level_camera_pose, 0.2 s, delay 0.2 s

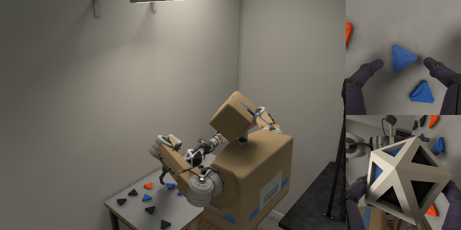R 79 858 1426, -76 24 -61, 7 95 29, 87, tips 0 -50 146, 0 53 146. L -68 975 1371, -6 97 23, 94 -2 33, 65, tips 0 41 146, 0 -41 147. Base. Camera 1020, -2 38 93, 100 5 0
R520715606424524439507595529087t500500500i500500500 L483744593494597523594498533065t500500500i500500500 B500500500

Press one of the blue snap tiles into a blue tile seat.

R520714606424523439505595529072t500527498i500450490 L484744594494597524594498533066
